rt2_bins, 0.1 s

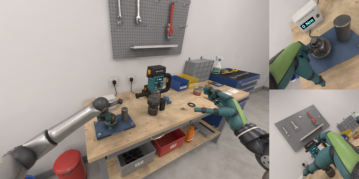R 556 -114 375, 38 92 4, 84 -36 40, 96, tips 15 -12 123, 21 106 124, 4 106 125, -13 107 122, -28 104 102. L 588 351 93, -1 -13 -99, -72 -69 9, 66, tips 15 12 123, 13 -95 127, 6 -43 74, -10 -40 66, -21 -39 60. Camera 136 28 584, 86 27 -43, 30 -95 0

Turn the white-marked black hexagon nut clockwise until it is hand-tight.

0 128 127 128 128 128 128 0 128 128 128 128 128 128 128 128 128 128 128 128 128 128 128 141 131 130 128 128 128 58 128 128 128 128 126 127 128 128 128 128 128 128 128 128 128
